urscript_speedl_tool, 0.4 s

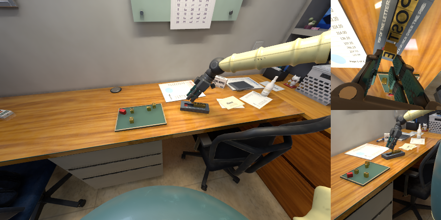R 167 414 592, -45 89 9, -18 1 -98, 25. Camera 511, 0 67 75, 100 0 0

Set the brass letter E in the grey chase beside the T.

speedl(in_tool([0.033, 0.001, 0.053, 0.00, 0.00, 0.00]), a=5)
rq_move(255)
